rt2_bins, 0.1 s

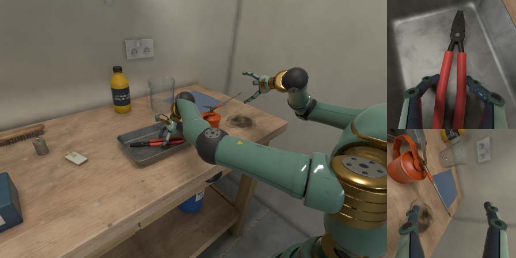R 453 -57 202, 91 1 -42, 41 -19 89, 83, tips 0 -50 97, 0 49 97. L 579 218 14, 19 46 -86, 93 -38 0, 30, tips 0 22 96, 0 -19 96. Camera 56 543 447, 63 -58 -52, -65 -76 5

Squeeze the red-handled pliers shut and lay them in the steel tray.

0 128 128 128 128 128 128 0 128 128 128 128 128 128 128 128 128 128 128 128 163 128 132 128 128 122 129
